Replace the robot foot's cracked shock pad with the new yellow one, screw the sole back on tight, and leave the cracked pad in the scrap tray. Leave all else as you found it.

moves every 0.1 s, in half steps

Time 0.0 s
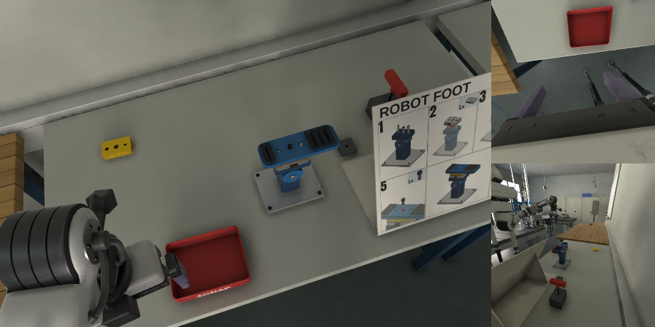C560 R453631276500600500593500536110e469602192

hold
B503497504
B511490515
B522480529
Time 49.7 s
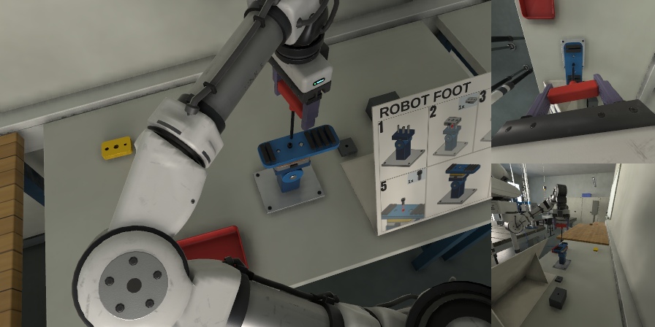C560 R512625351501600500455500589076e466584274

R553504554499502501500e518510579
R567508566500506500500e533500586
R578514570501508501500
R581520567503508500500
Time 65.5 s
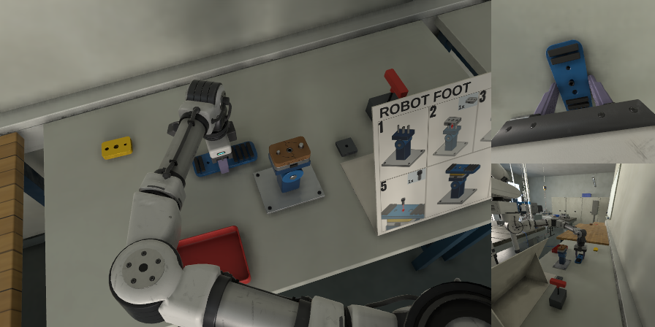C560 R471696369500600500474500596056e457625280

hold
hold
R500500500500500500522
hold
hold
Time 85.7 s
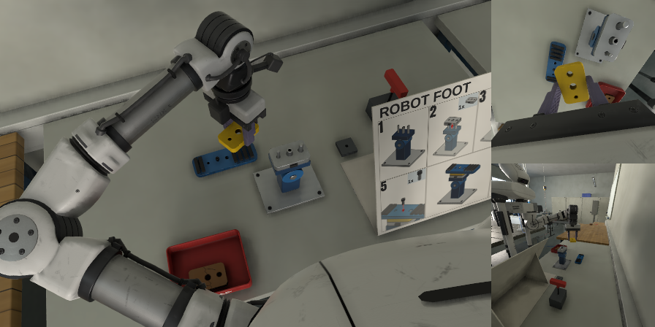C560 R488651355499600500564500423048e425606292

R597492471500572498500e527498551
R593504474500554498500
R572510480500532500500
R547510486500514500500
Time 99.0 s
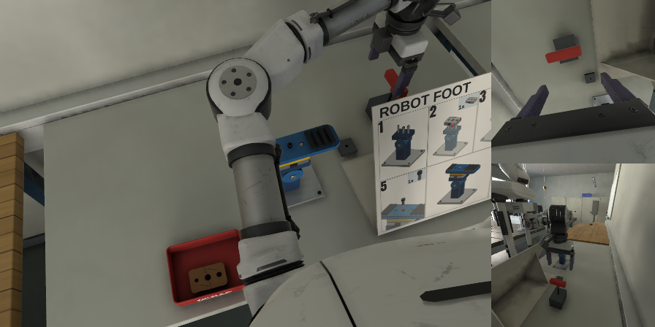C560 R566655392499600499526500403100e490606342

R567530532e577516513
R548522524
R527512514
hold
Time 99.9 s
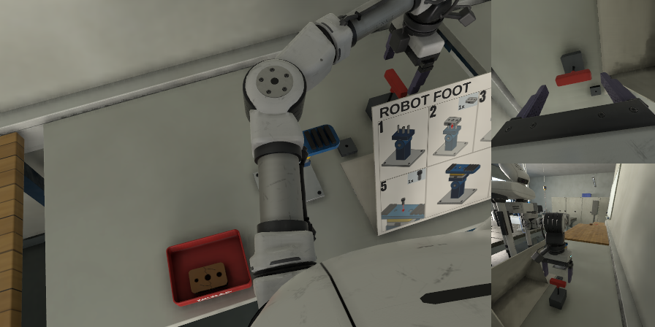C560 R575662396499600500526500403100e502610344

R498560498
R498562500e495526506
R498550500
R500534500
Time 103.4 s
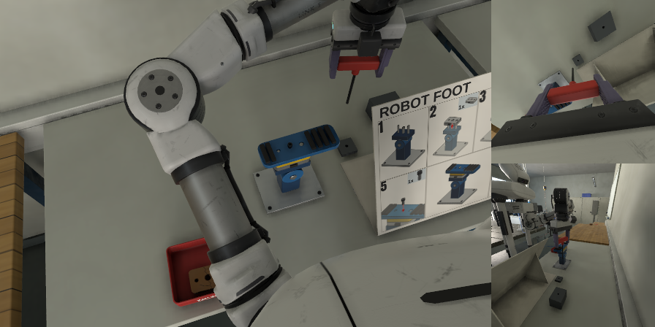C560 R541636376501600500600499502076e467591329

R434460458498410500500
R432462456498410500500e442484455
R434466452498410500500e440488450
R434474448498410500500e441490446
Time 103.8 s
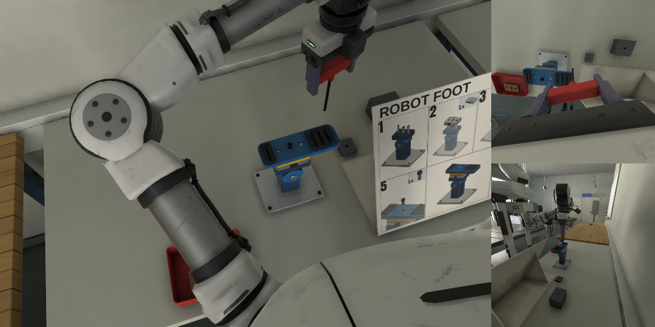C560 R528628366501600500577499563076e454588319

R435478444498412500500e441498446
R433482440500418500500e440496436
R435490438500430500500e444486427
R449496447498456500500e458488436
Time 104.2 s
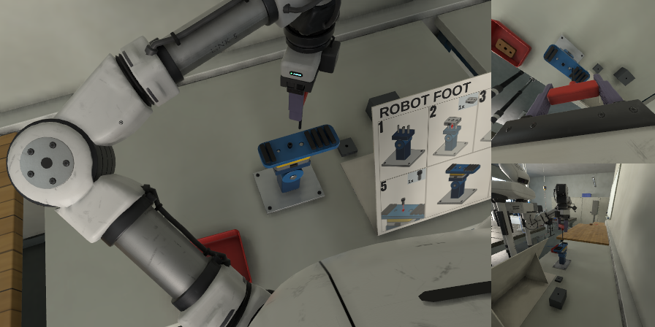C560 R514626353501600501533499595076e442586305

R465498463498480500500
R482498482
hold
R500500500
hold
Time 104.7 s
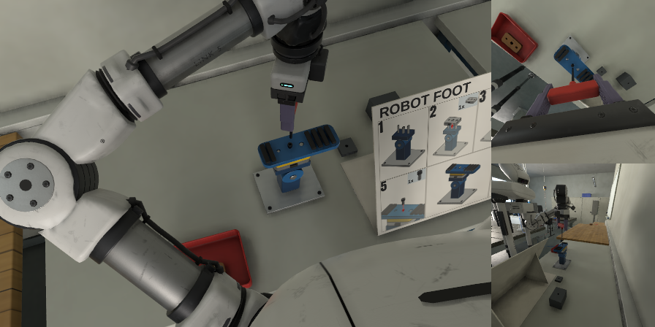C560 R511625350501600500528500596076e438586299

hold
hold
R500506500500510500500
R500512500500520500500
R500516500500524500500
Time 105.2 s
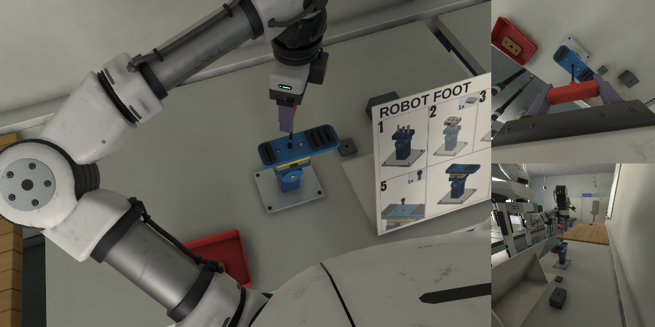C560 R511627350501600500535500594076e437588300

R500516500500526500500
R500516500500522500500
R500516498500518500500
R500516498
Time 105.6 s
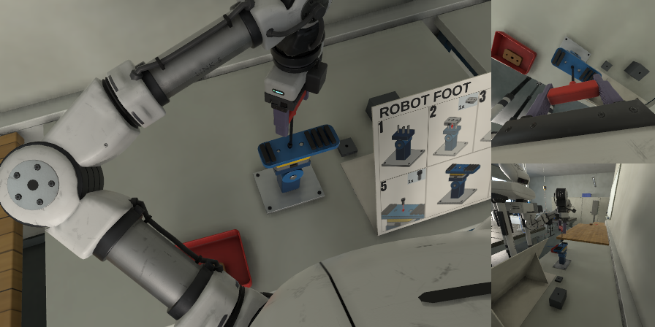C560 R511630350501600500550500587076e436592302

R500514500500510500500
R500510500500546500500
R500512500500588500500e496542522
R500512500500608500500e499522512
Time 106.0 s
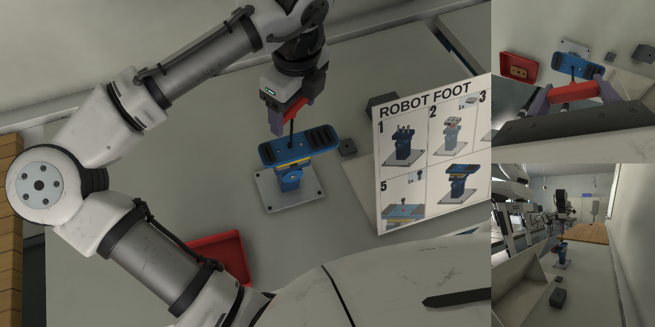C560 R511631349501600500569499573076e436596304

R500512500500612500500e498512504
R500514502500614500500e498506500
R498514502500614500500e498502498
R498512502500614500500e496508500
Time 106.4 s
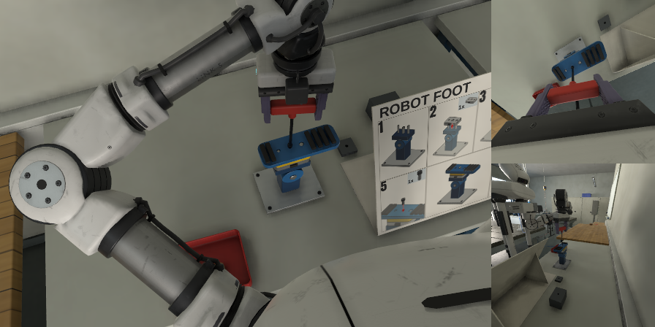C560 R510631349500600499599500489076e436597305

R500512502500614500500e496504498
R500512502500614500500e498506500
R500512502500612498500e496506498
R500512504500612498500e494504495
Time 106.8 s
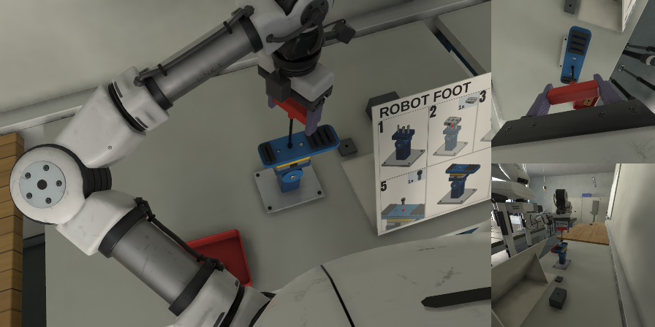C560 R510631349499600499559500420076e436597305

R500512504500614498500e496508500
R500512504500614498500e496504498
R500512504500614498500e496508500
R500512502502612498500e496508498
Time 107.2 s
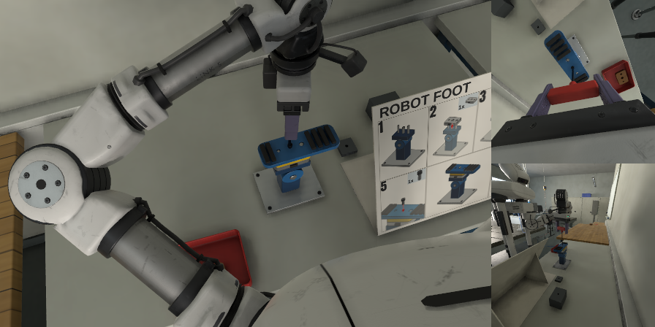C560 R509631350499600499481499402076e436597305

R502512502502612498500e496504498
R502512502500614498500e498508502
R502514504500614498500e498502498
R502514502500614498500e498508500
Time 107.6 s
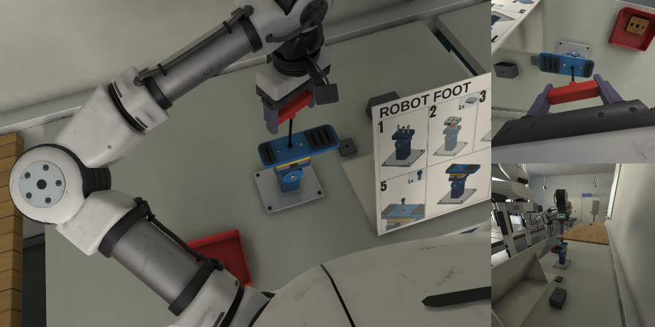C560 R509631350499600500415499447076e436596304

R502514502500614498500e496508500
R502514502500614498500e498506500
R502514502498614498500e498510502
R502512502498614498500e499532514
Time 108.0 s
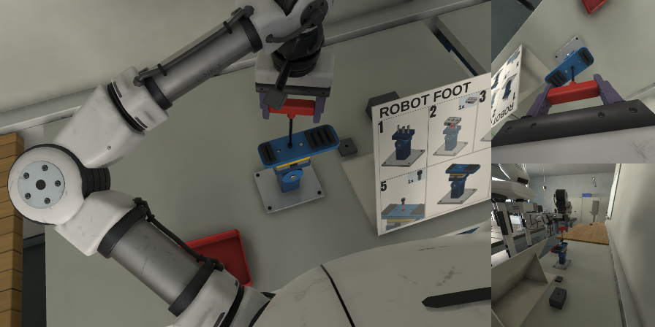C560 R510631350499600501404499527076e436597305

R502510502498606498500e499532516
R502502500500566498500e501514508
R502492500500518498500
R500488500500460500500e499474486
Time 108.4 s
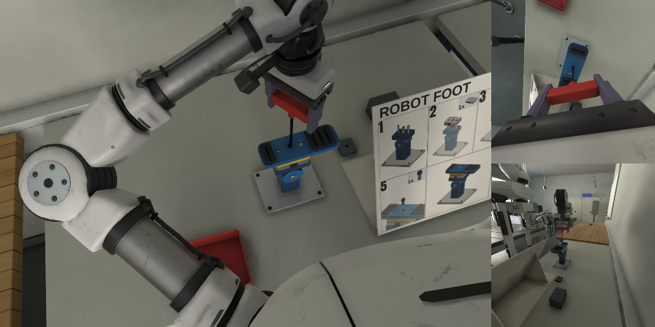C560 R510631350500600501428500569076e436600307

R498490500500414500500e502450474
R498494500500392500500e503444468
R500496500500390500500
R500498500500390500500e504470482
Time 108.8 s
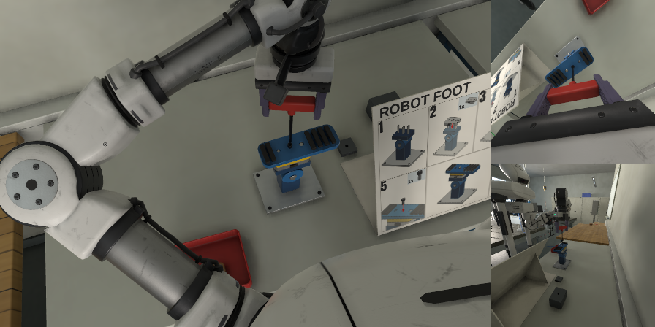C560 R510629350500600500400500505076e437590301

R500498498500388500500e501484488
R498498500500388500500e501492494
R498496500500390500500e498506502
R500496500500390500500e500500500
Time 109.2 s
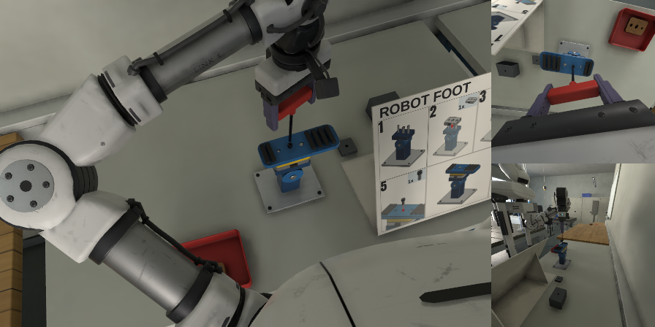C560 R509629350500600500428500431076e437588300

R500498498500388500500e500496498
R500496498500388500500e498504502
R500496498500390500500e500500500
R500498500500390500500e502496498
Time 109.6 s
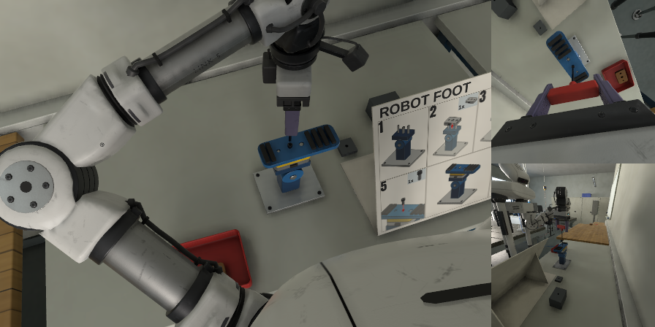C560 R509628349500600500501500400076e437588299

R502498500500388500500e500502502
R502496500500388500500e502496500
R502496500498388500500e502496500
R500498500500388500500e500504504
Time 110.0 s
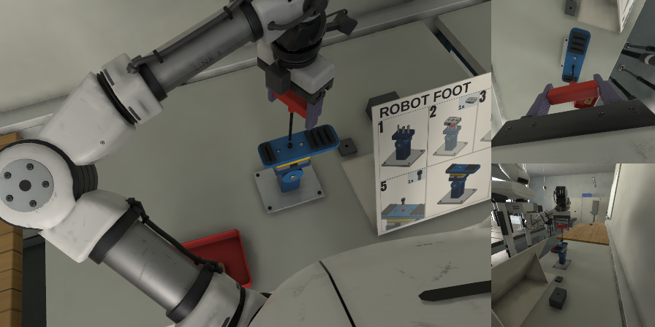C560 R510627349500600499574500433076e437587299

R500498500500390500500e500500500
R502498500500390500500e500496498
R502496500500388500500e500502502
R502496500500388500500e500498500
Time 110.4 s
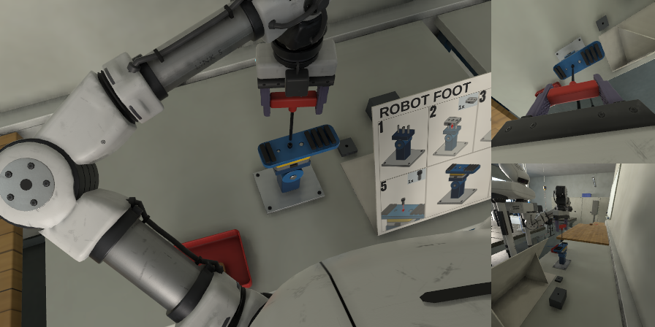C560 R510627349500600500600500508076e437587300

R500496502500388498500e500498498
R500496500500388500500e500498498
R500496500500390500500e500502502
R500496502500390500500e500500502
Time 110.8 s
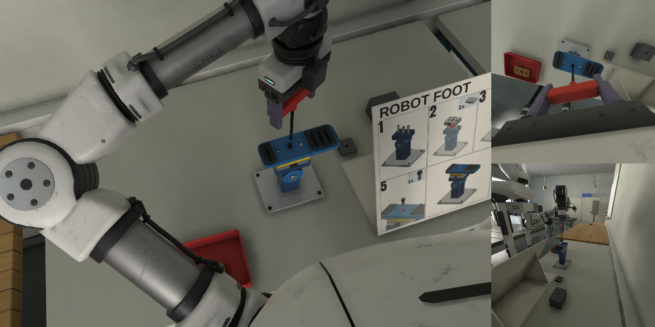C560 R511626349500600500570500571076e438586300

R500498502500396500500e500494496
R500500500500434500500
R500500500500474500500
hold
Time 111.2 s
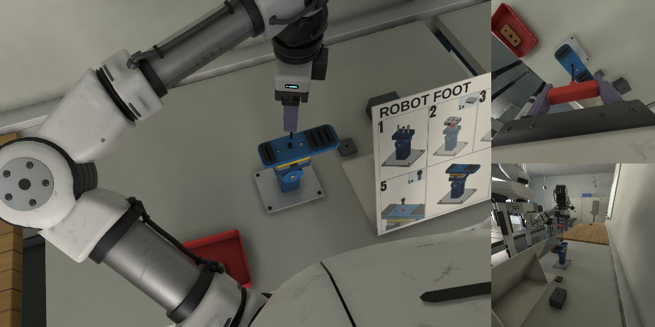C560 R511626350500600500517500598076e438585299

hold
R498512500500504500500
R498524500500506500500
R498526500500506500500
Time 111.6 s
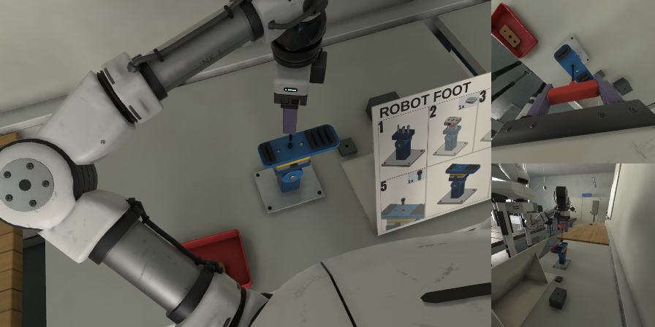C560 R510628350501600500519500598076e437586299

R500518500
R500514500
R500512500500506500500
R500510500500544500500
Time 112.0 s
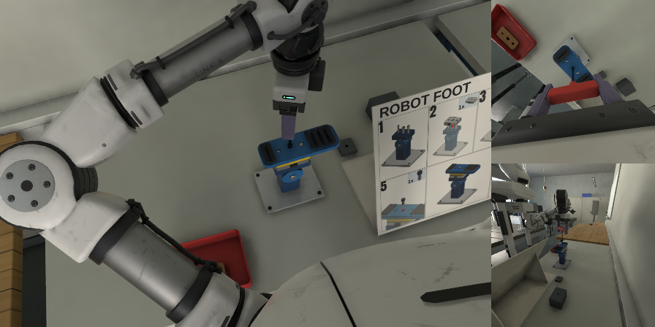C560 R510631350500600500521500598076e436588300

R502506500500586500500
R502504500500606500500
R502504500500610498500e497534516
R500504500500612498500e497516506
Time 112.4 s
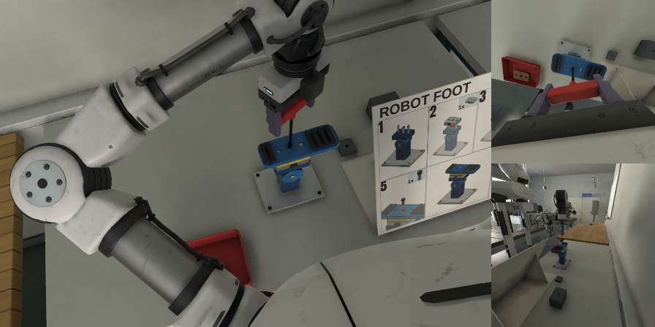C560 R510632350500600500580500561076e436597305

R500504500500612498500e498500498
R502504500500612500500e500500500
R500504500500612500500e500500498
R500504500500612500500e500498498
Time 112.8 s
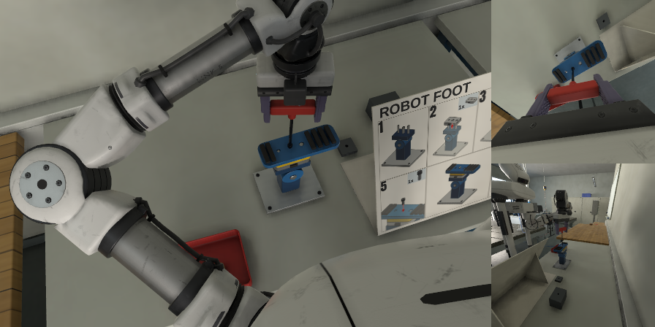C560 R510632349500600499599500483076e436597305

R500504500500612500500e498504500
R500504500500612500500e498498498
R500504500500612500500e498508502
R500504502500610500500e498502500
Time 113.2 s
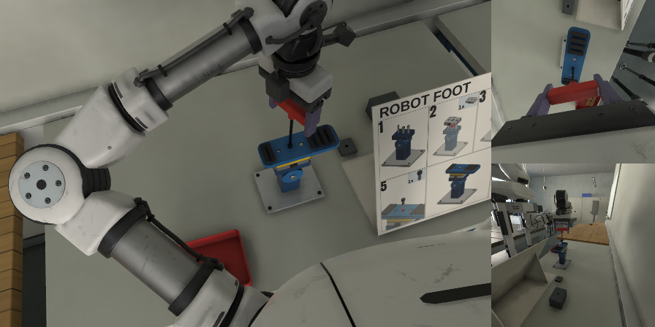C560 R510632349500600499556500417076e435597305

R500504502502610500500e498504500
R500506502502612500500e496502498
R498506502502612500500e496500496
R500506502500612500500e498504500
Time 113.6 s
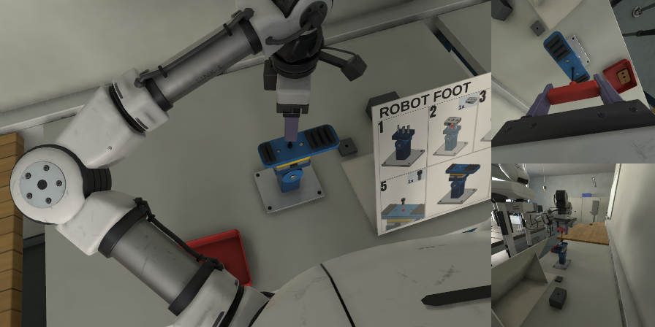C560 R509632349499600500478499402076e435597305

R500506502502612500500e498498496
R500506502502612500500e498500498
R500506502502610498500e498502498
R500506502500612498500e498498496
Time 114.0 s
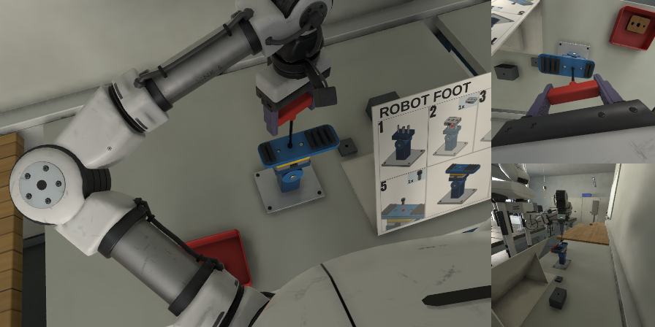C560 R509632350499600500414500449076e435597305

R500506502500612500500e498504500
R502506502502612500500e498500498
R502506502500612498500e498512504
R502506502500612498500e497524510
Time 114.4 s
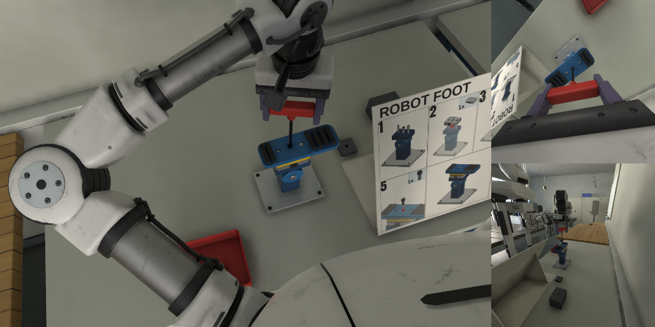C560 R510632350500600500404499527076e435597305

R502504502500604498500e498512504
R502494502500566498500
R502484502502518498500
R502482500502460498500e501470484
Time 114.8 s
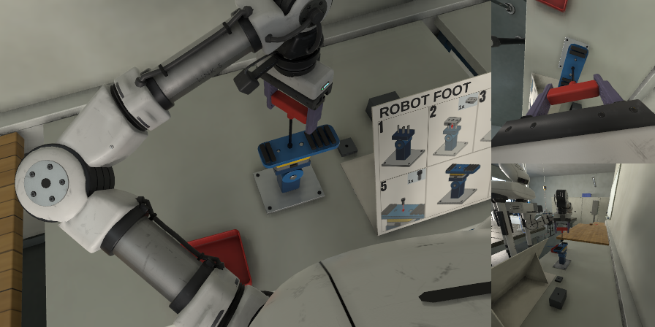C560 R510631350500600500427500569076e436599306

R500490500500414500500
R498494500500392500500
R498496500500388500500
R500496498500390500500e504470482
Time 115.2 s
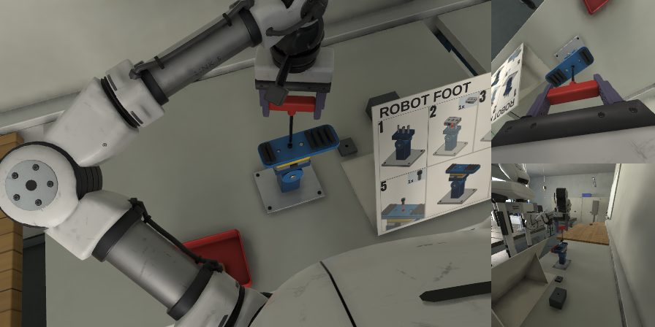C560 R510629350500600501400500505076e436590301

R500496498500390500500e503486492
R500498500500390500500e500498500
R500498500500388500500e500502502
R500498500500388500500e500500500
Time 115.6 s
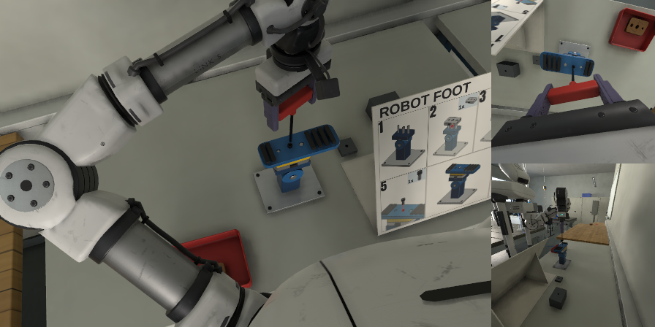C560 R510629350500600500428500431076e437588300

R500496500500388500500e500500500
R500496500500390500500e500500500
R500498500500390500500e502498500
R500498500500388500500e502500502
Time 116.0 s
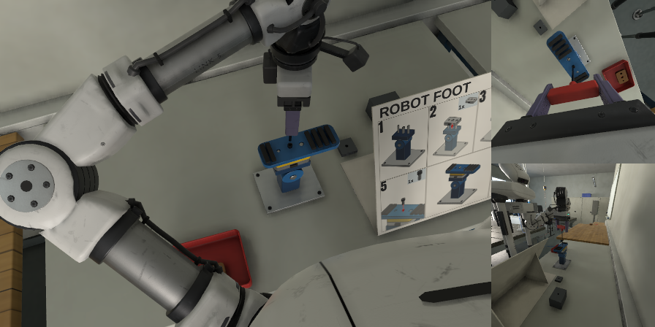C560 R509628350499600500501500400076e437588300

R500496500498388500500e500500502
R502496500498388500500e500498500
R502498500500388500500e500498500
R500498500500390500500e500500500
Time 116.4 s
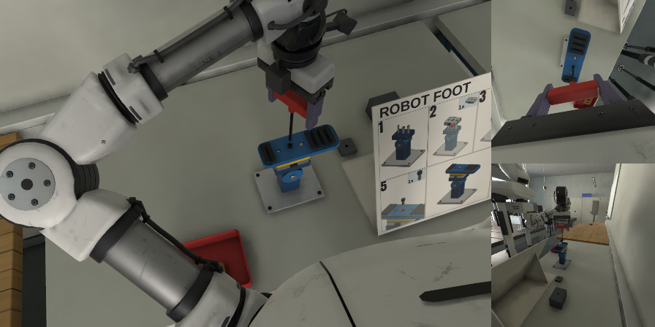C560 R510628349500600499574500433076e437587300

R500496500500390500500e498500498
R500496500500388500500e500500500
R500496500500388500500e500500500
R500496500500388500500e500500500
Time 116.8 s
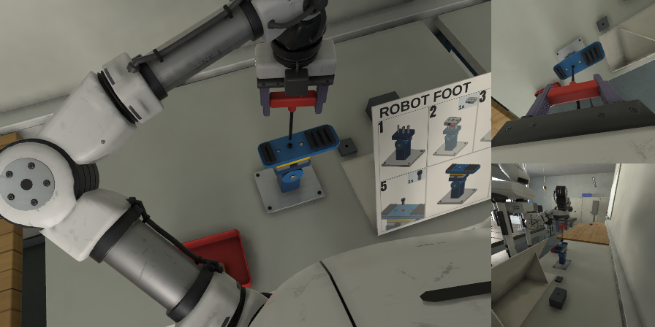C560 R510627349500600500600500508076e437587300

R500496500500388500500e500500500
R500496500500390500500e502492496
R500498500500390500500e500500500
R500498500500388500500e500496498
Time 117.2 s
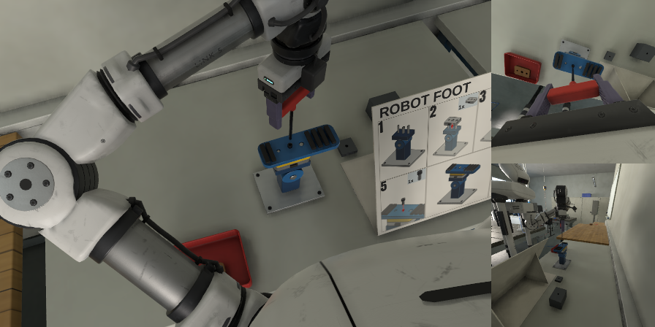C560 R510626350500600500570500571076e437586300

R500496502500396498500e502498500
R500496502500434500500
R500500500500474500500
hold
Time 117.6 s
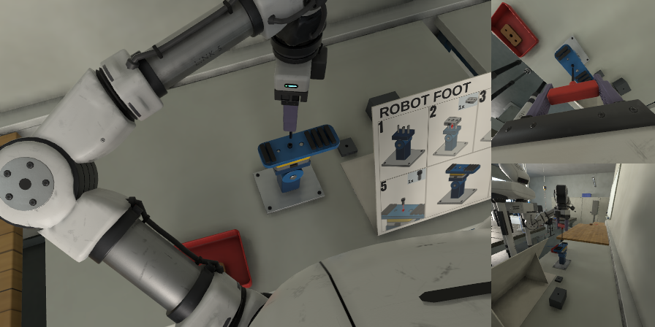C560 R511626350501600500517500599076e438585299

hold
R500512500500502500500
R500524500
R500526500500502500500
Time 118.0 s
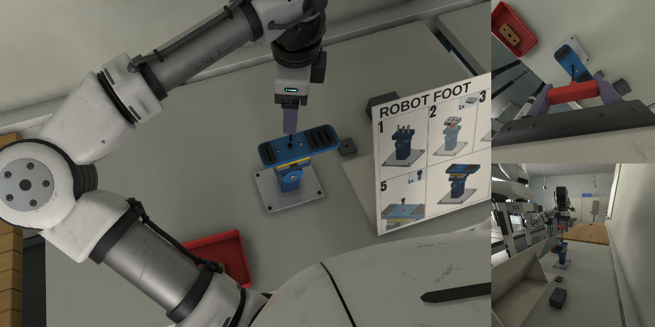C560 R510628350501600500517500599076e437587299

R500518500
R500514500
R500514500500508500500
R500510500500546500500
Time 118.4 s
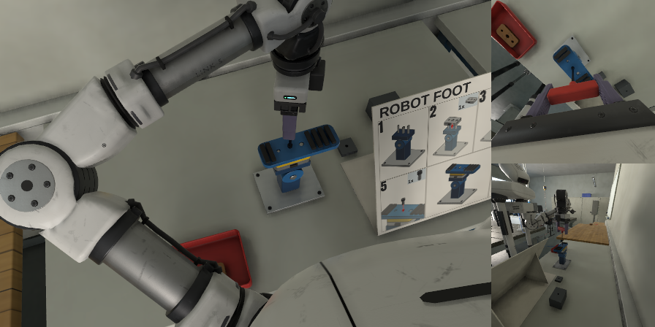C560 R510632350500600500520500598076e436588300

R500506500500586500500
R500504500500606498500
R500504500500612498500e497530514
R500504500500612500500e500508504
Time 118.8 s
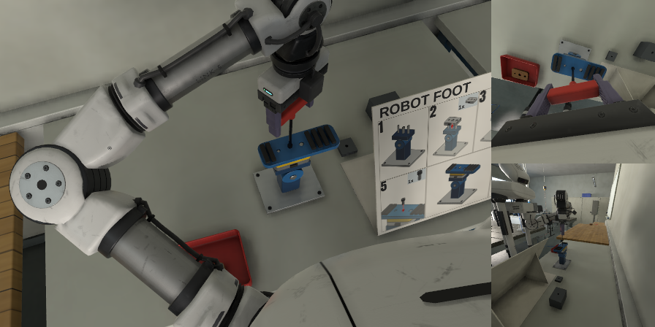C560 R510632350501600500578500562076e435597304

R500506500500612500500e498500498
R500506500500612500500e500508504
R500504500500612500500e498506502
R500504500500614500500e498500498
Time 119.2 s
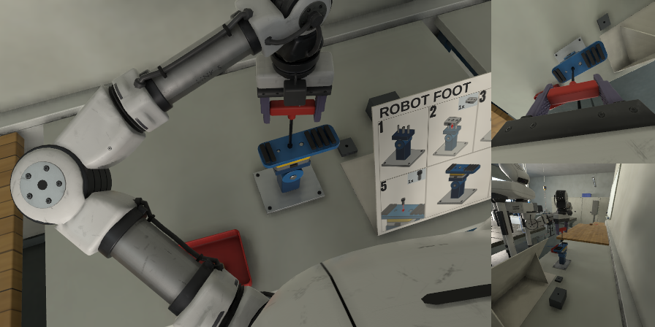C560 R510632349500600499599500486076e435598305

R500506500500614500500e498504500
R500506500502612500500e498498496
R500506500500612500500e498500498
R500506500500612500500e498500498
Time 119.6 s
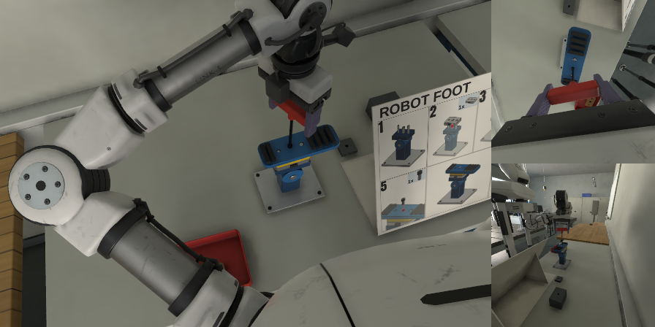C560 R510632349500600499557500418076e435597304

R500506500500612500500e498500498
R500506500500612500500e498504500
R500506502500612500500e498500498
R500506502500612500500e498502500
